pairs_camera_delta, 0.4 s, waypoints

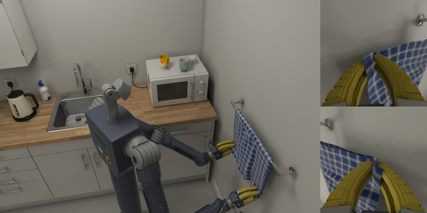R 541 468 1378, 87 -46 -19, 48 66 58, 2. L 491 252 1659, 87 -46 -18, -47 -66 -59, 1. Camera 2176, -5 -79 -61

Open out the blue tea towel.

R: position x=+0 y=+3 z=+3 rotation rx=-0.1 ry=-0.3 rz=+0.3 | L: position x=+0 y=+2 z=+2 rotation rx=+0.1 ry=-0.3 rz=+0.3 grip=+1
